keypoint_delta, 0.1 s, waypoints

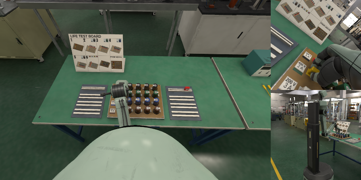R -103 718 475, -1 100 5, 0 -5 100, 10, tips 20 42 148, 31 71 150, 8 71 150, -14 51 67. Base. Head 0 55. Camera 769, 0 82 57, 100 0 0

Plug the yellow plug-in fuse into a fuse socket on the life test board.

R498501500503500495503499504t500498499i500501500m500501500r500499501 B500500501 E499500
